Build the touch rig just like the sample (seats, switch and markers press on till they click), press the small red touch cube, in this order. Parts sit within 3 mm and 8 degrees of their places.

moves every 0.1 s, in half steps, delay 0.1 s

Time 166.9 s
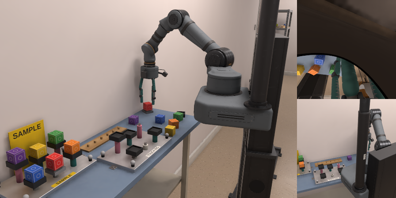C517 R503618625500600500449500586070e537504598

R500570500500500500493e484546515
R500558500e489544512
R500536500
R500516500
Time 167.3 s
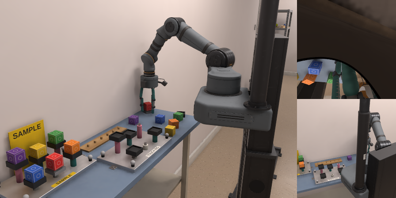C517 R503631625500600499449501586063e534513601

R500506500
hold
R500500500500500500490
hold
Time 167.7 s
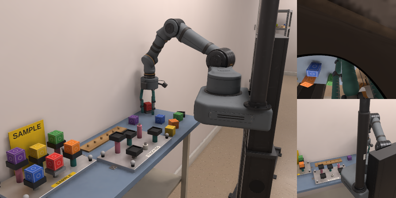C517 R503631625500600499449500586062e534513601

hold
hold
hold
hold
R500478497500500500507
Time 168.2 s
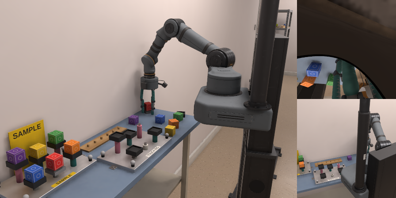C517 R503631625500600499449500586057e534513601

R501454493500498500500
R501432474500494500500
R501420453500492500500
R501426429498492499500
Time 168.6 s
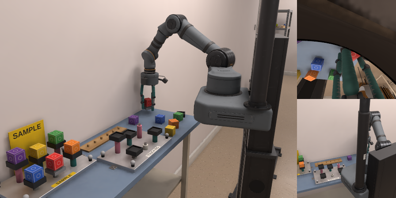C517 R503617619499600500446499584057e538502594

R499442411498490499500
R498460400498488499500
R499472395497488497500
R499480392497488497500
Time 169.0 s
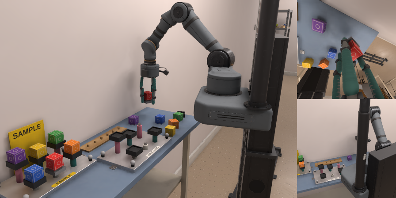C517 R503608602499600500440499580057e541492581

R499486390498488499500
R497492388498486499500
R497496388498486499500e501488445
R499500390498486499500e498494445
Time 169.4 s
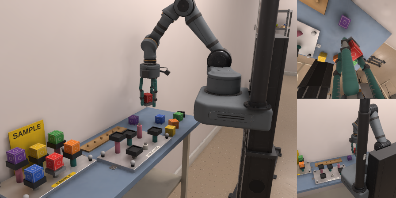C517 R503605578500600501432499574057e542487568

R500502391497486500500e495496448
R499500390497486500500
R497500388497486500500
R497500388497486500500
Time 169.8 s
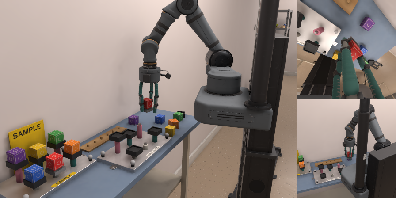C517 R503605554500600501425499566057e541486556

R499500390497488497500
R499500390497488497500
R499502390498488499500
R497504391499488502500
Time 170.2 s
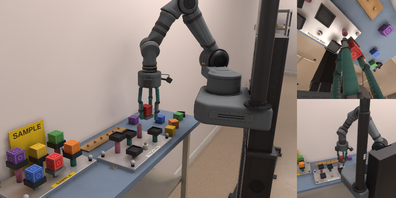C517 R503605527501600500419500558057e537486543

R499510392499488502500
R499526401497490500500e479528442
R499542414497492500500
R498548448
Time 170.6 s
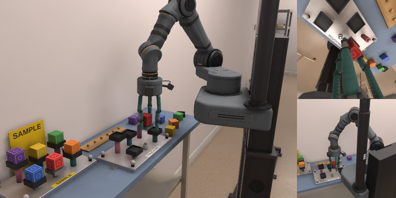C517 R503611506500600501414500552057e532492530

R499546480497498500500
R501530498
R500512503
hold
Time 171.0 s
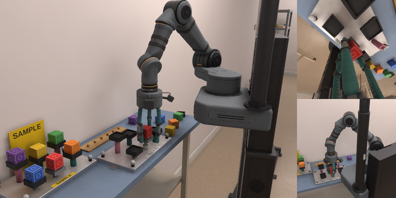C517 R503618503500600499414501551057e529496526

hold
hold
R499506502500500500490
R499512502
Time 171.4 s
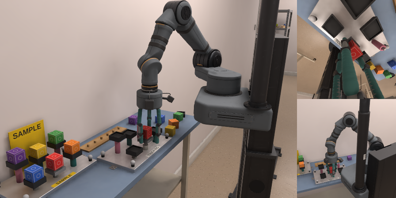C517 R503618503500600499414501551057e529496526

R499514502
R500514500
R500516500
R500516500
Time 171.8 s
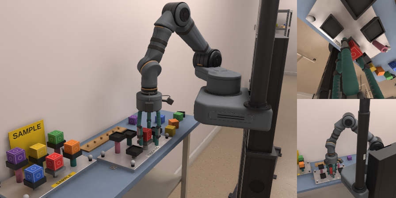C517 R503621504500600499414501551056e527498525

R500516500
R500518500500498500500
R500520500
hold
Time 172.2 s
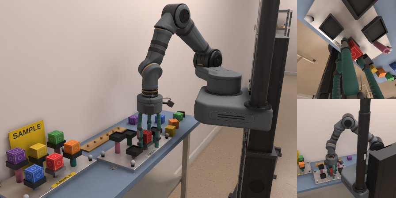C517 R503622503499600500414499551056e527499524

hold
R500506500
R502498501
R502496501
hold
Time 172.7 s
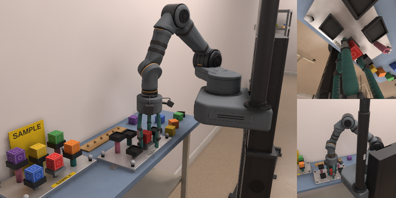C517 R503622503500600500414500551056e527499525

hold
hold
R500498500
R500500500500498500511
hold
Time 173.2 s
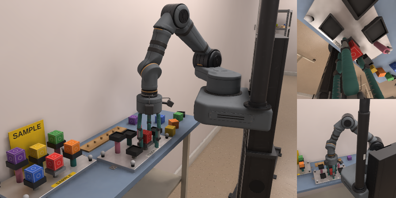C517 R503622503500600500414500550058e527499525

hold
R500500500500500500500
hold
hold
R500480500
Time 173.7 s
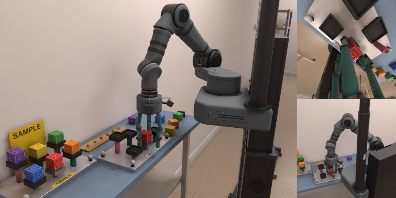C517 R503622503500600500414500550067e527499525

R500454500500500500503
R500426503
R502410510
R515426540501502498500
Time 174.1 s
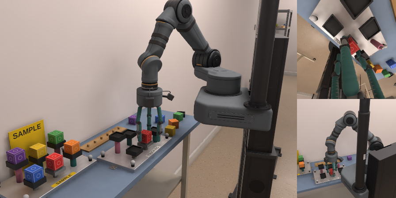C517 R503610504500600499414500550070e533490531

R530454575
R539480595500504500500
R542494601e552482556
R543500602501504498500e550488552
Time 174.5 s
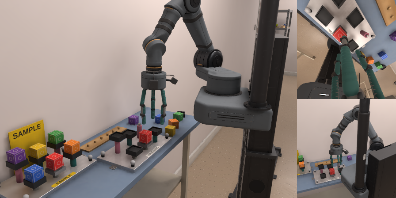C517 R509601520499600499415500552070e544483544

R542500601
R542500601501504498500
R542500601
R542500601503504500500
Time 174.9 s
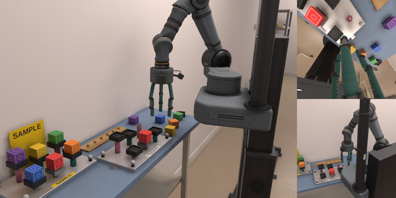C517 R518601542500600498416501554070e554480555

R542500601503504500500e544498538
R542502601504504498500e542502534
R540500602503506500500
R540500602501506498500
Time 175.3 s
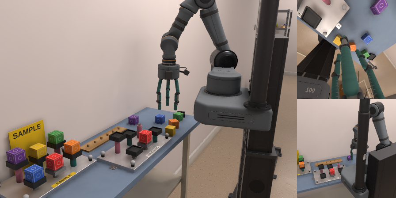C517 R528601567499600499418500557070e563480563

R542502604
R542504604504504498500
R542504601
R542508601503504500500
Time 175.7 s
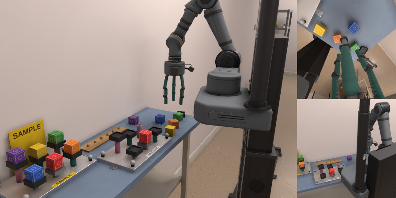C517 R535602586500600499419501559070e568481573

R540516602503504500500
R537528600503504500500e495520563
R536542593
R529560579504502498500
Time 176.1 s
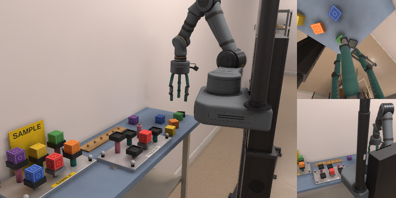C517 R545608610499600498421500561070e568485586

R524572561504504498500e475546571
R512566535
R501552514
R497530503
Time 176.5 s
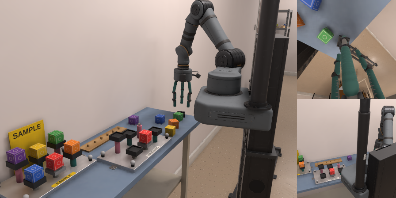C517 R548621618500600499422501562070e564494598

R499512502
hold
R500502500500500500500
R498500499
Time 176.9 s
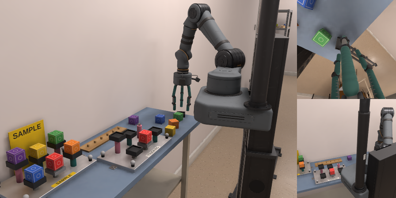C517 R548623618500600500422500562070e563496599

hold
R500502500
R500518500
R500532500500500500493
R498536499
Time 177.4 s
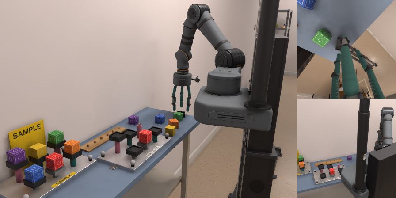C517 R548626618500600499422500562070e561498601

R500530500
R500516500
hold
hold
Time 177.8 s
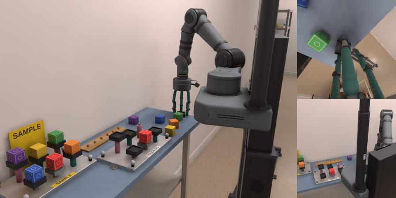C517 R548631618500600500422500562063e560501603

R500500500500500500490
hold
hold
hold
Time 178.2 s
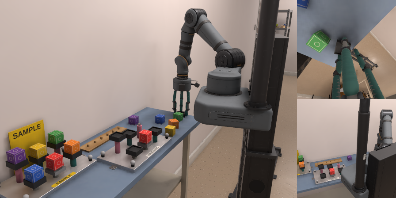C517 R548631618500600500422500562057e560501603

hold
R500500500500500500496
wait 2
R498480499
R497456495500502500500
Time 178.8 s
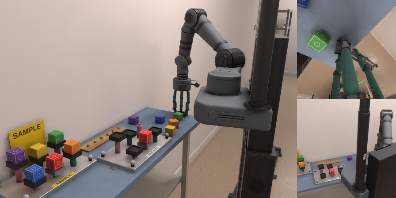C517 R548628618500600500422500563057e560500602

R489432482500506500500
R478420465500508500500
R463426446498508499500
R453440432498510499500
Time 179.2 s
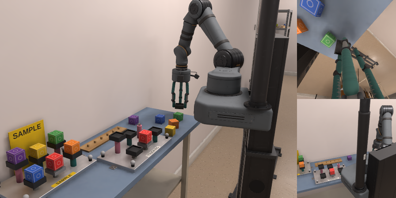C517 R543614611499600500425499567057e563488590

R446456423498510499500
R442468417497510500500
R441478413497512500500
R439484412497512500500e477496453
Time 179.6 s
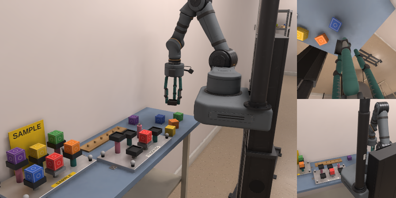C517 R531606594500600500431500573057e558482577

R439490412497512500500e477500456
R440492410499512502500
R438496410499514502500
R436500412497512500500
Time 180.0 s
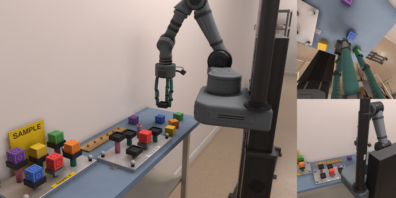C517 R517604572500600501440500580057e551481567

R439502412497512500500
R439500412499512502500
R439500412499510502500
R439500412497510500500
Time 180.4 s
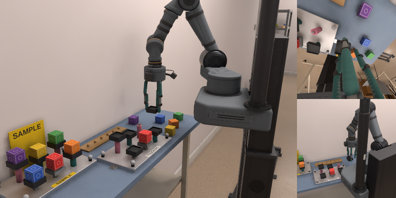C517 R506604555501600501446500584057e540482558

R441500413497508500500
R445502420499506502500
R461512444499504502500
R480520472
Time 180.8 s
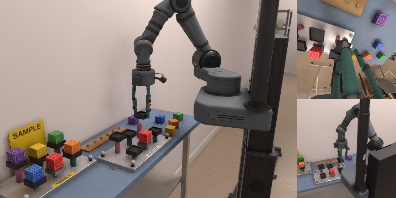C517 R495605538501600501450500587057e530485549

R492516491
R498508499
hold
hold
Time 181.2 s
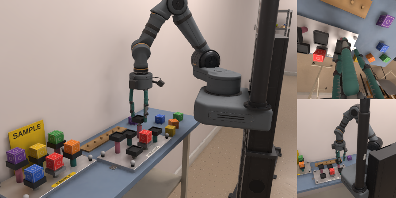C517 R494607537501600500450501587057e528487548

R502500501e507504504
hold
hold
hold
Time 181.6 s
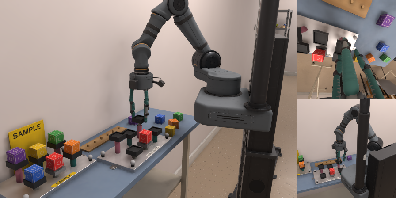C517 R494607537501600500450501587057e529487548

R498506499500502500490
R498512499
R500514497
R501514498
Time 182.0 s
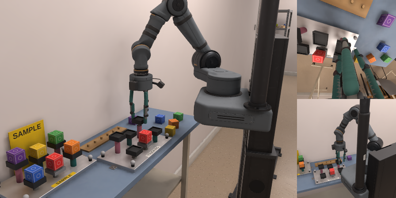C517 R494610537501600500451501587056e527488548

R500516500
R500516500
R500518500
R502518501
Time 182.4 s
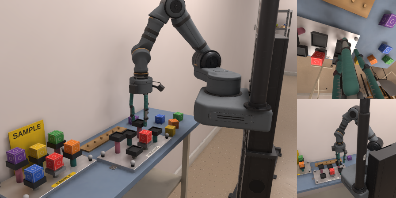C517 R494612537500600499451501587056e526490547

hold
R502518501
hold
hold
R502506501
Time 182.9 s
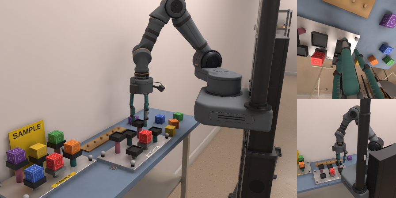C517 R494612537499600499451501587056e526490547

R502498501
R502496501
hold
hold
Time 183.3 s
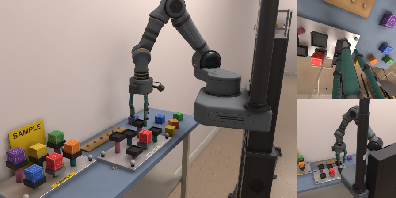C517 R494612537500600500451500587056e526490547

R500498500
R500500500500500500511
hold
hold
hold
